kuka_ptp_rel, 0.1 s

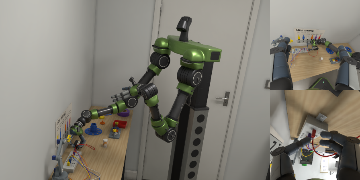R joints -5 30 48 58 -36 152, 722 -31 56, 9 62 -78, -97 -12 -21, 22, tips 0 -19 129, 12 21 131, -12 18 131. L joints 20 18 137 97 -107 86, 500 140 495, 67 -63 -39, -63 -76 15, 126, tips 0 75 145, 12 -74 147, -12 -74 147. Torso joints 683. Base. Camera 1011 1703 1046, -35 -89 -30, -94 34 9

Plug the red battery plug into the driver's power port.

R: PTP_REL {A1 -1.04, A2 -2.68, A3 7.00, A4 -3.87, A5 -3.34, A6 -0.35}
R: GRIP(20.8)
L: PTP_REL {A1 0.00, A2 0.02, A3 -0.07, A4 -0.01, A5 -0.01, A6 -0.04}
